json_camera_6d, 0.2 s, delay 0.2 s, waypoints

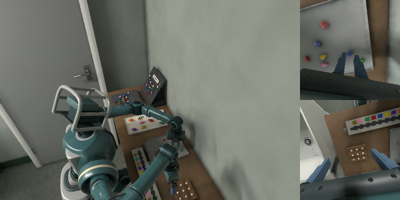R 84 371 948, 5 78 63, -31 -59 75, 110. L 168 295 1349, 5 78 63, 99 5 -14, 22. Base. Camera 1124, -5 -78 -63
{"right": {"position": [0.084, 0.371, 0.948], "rotation": [-0.950, 0.229, -0.211, -0.308, -0.588, 0.748], "gripper": 0.110}, "left": {"position": [0.168, 0.295, 1.349], "rotation": [0.139, -0.628, 0.766, 0.989, 0.053, -0.137], "gripper": 0.022}, "base": [0.000, 0.000, 0.000]}

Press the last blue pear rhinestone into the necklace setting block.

{"right": {"position": [0.084, 0.371, 0.948], "rotation": [-0.950, 0.229, -0.211, -0.308, -0.588, 0.748], "gripper": 0.110}, "left": {"position": [0.169, 0.305, 1.359], "rotation": [0.140, -0.628, 0.766, 0.989, 0.052, -0.138], "gripper": 0.022}, "base": [0.000, 0.000, 0.000]}
